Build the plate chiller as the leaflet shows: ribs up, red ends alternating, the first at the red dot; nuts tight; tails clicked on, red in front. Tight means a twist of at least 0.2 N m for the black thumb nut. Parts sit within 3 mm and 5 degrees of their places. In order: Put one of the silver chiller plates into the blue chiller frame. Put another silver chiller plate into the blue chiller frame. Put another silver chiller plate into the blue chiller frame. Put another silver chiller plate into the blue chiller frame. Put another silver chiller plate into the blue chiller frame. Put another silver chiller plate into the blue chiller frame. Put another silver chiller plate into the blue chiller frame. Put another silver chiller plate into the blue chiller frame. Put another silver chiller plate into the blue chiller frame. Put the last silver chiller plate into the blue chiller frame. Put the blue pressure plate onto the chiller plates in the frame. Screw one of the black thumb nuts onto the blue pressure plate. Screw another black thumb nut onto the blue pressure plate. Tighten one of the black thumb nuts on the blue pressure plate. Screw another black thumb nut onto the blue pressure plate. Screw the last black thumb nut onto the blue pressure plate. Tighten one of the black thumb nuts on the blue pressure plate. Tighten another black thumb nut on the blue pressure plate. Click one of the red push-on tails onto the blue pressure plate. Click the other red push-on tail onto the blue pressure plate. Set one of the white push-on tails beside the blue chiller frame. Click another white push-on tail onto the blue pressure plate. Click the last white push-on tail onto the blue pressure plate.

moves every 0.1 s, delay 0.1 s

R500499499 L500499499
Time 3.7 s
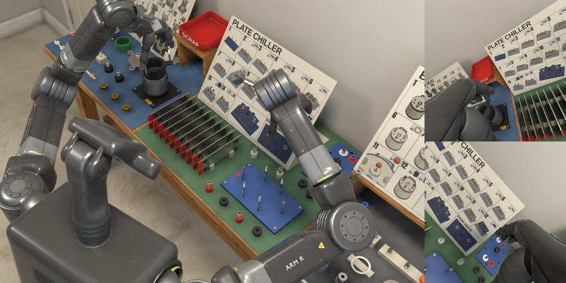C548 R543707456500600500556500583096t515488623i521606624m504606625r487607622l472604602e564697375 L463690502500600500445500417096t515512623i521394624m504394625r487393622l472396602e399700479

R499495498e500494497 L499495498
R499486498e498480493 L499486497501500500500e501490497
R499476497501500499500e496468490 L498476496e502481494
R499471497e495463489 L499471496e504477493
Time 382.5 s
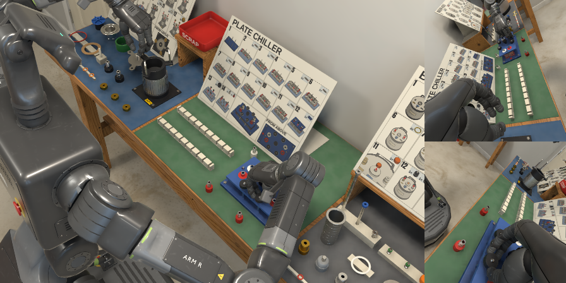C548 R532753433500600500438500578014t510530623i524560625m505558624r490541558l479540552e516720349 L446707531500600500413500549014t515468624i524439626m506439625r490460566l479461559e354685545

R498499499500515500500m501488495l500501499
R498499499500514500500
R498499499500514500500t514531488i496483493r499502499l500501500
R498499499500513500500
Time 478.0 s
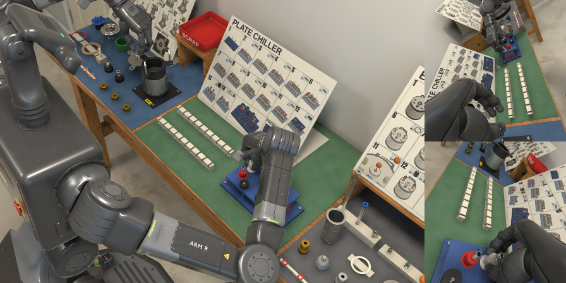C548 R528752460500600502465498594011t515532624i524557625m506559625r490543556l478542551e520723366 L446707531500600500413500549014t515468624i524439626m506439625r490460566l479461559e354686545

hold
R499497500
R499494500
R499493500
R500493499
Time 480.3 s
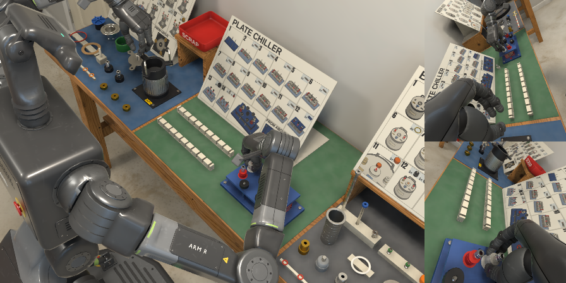C548 R528752460500600506465495594011t515532624i524557625m506559625r490543556l478542551e519723363 L446707531500600500413500549014t515468624i524439626m506439625r490460566l479461559e354686545

R500500500
R499501500
R499502499
R499503499
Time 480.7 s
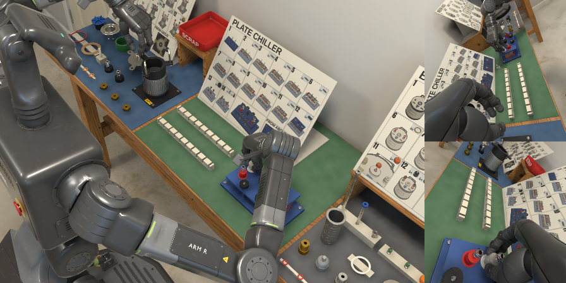C548 R528753460500600505465495594011t515532624i524557625m506559625r490543556l478542551e519724364 L446707531500600500413500549014t515468624i524439626m506439625r490460566l479461559e354686545

R499503499
R499503499
R499503499
R500503499
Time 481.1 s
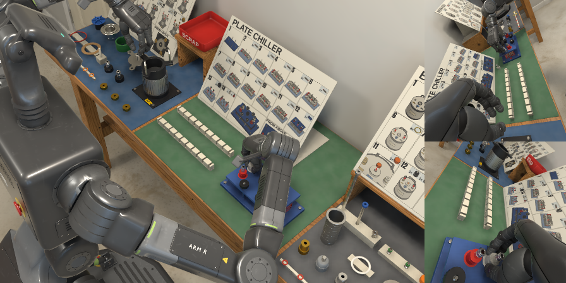C548 R528754460500600506465495594010t515533624i524557625m506559625r490543556l478542551e518724363 L446707531500600500413500549014t515468624i524439626m506439625r490460566l479461559e354686545

R500503499t502517494i498491497m500491496
R500504500
R500505500t501516494
hold
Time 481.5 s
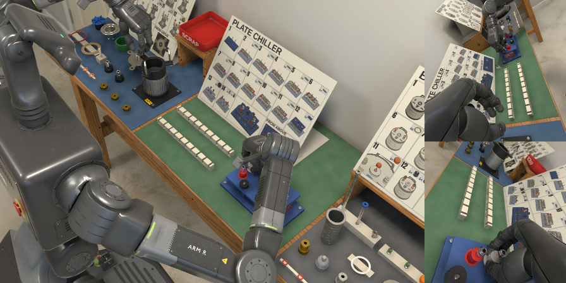C548 R528754460501600506466495594004t517537623i524556625m506556624r490543556l478542551e518724363 L446707531500600500413500549014t515468624i524439626m506439625r490460566l479461559e354686545

R498504500t500517494i497489496
R497501501
R498499501t501517494m500492497
R498497501i497488496
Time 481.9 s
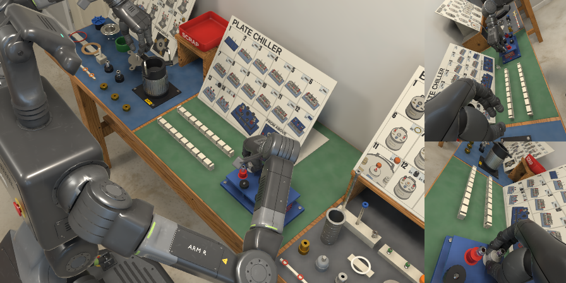C548 R528754460500600506466495594004t516538623i524557626m506556624r490543556l478542551e519724363 L446707531500600500413500549014t515468624i524439626m506439625r490460566l479461559e354686545

hold
Rt501517494i497487495
Rm499491496
Rt501517494
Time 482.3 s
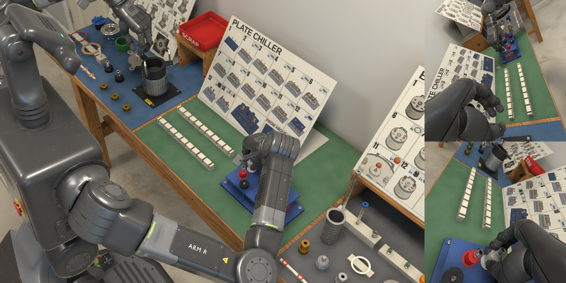C548 R528753460501600506465495594003t516538623i525557626m507556625r490543556l478542551e519724364 L445707531500600500413500549014t515468624i524439626m506439625r490460566l479461559e354686545

Rm499490495
hold
hold
hold
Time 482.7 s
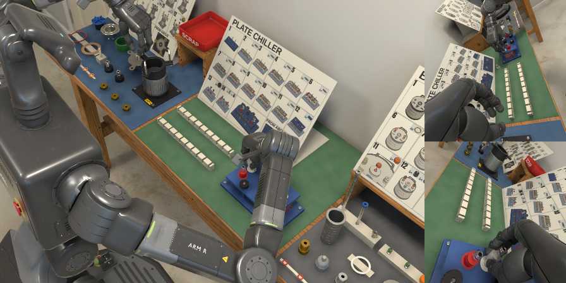C548 R528752461500600506465495594002t516540623i526557626m505557625r490543556l478542551e519724364 L445707531500600500413500549014t515468624i524439626m506439625r490460566l479461559e354686545

hold
hold
hold
Ri495483494
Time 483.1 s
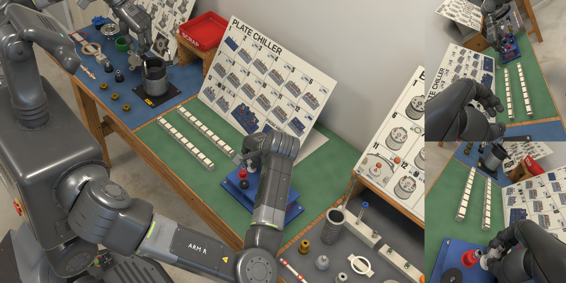C548 R529752460501600506466495594000t516543622i526560627m505550622r490543556l478542551e519724364 L446707531500600500413500549014t515468624i524439626m506439625r490460566l479461559e354686545

Rm501498500
Rt501512495
Ri494483494m501500501
Rt500512495i494484495
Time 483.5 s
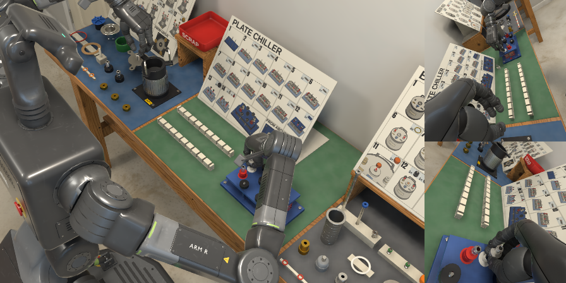C548 R529753460501600506466495594000t518545621i527557626m505545620r490543556l478542551e519724364 L446707531500600500413500549014t515468624i524439626m506439625r490460566l479461559e354686545

Rm500500501
Rt500512495
Rt500512495i493484495
Rm500502501
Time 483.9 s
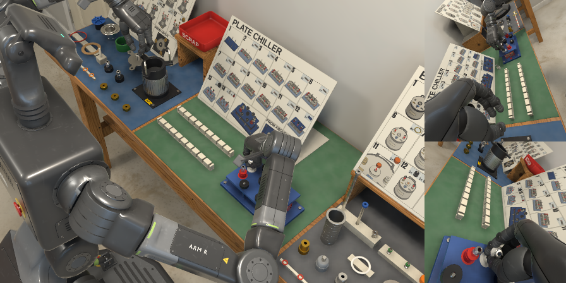C548 R529753460501600506466495594000t518546622i527555626m505541620r490543556l478542551e519723364 L446707531500600500413500549014t515468624i524439626m506439625r490460566l479461559e354686545

Rt499514494i494485495
hold
hold
hold
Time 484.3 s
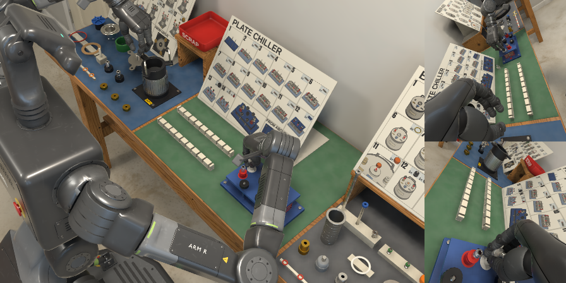C548 R528753460501600506465495594000t516551620i526550625m504545621r490543556l478542551e519724364 L446707531500600500413500549014t515468624i524439626m506439625r490460566l479461559e354686545

Rt501505498m501497499
R499504498i497497499
Ri497496498
Rm501499500
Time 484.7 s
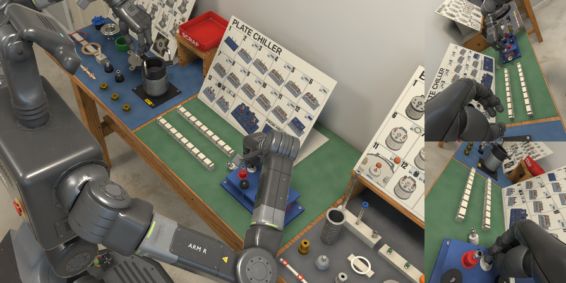C548 R528752461500600506465494594000t515559617i523545624m505543620r490543556l478542551e519724364 L446707531500600500413500549014t515468624i524439626m506439625r490460566l479461559e354686545

hold
hold
hold
Ri497494498
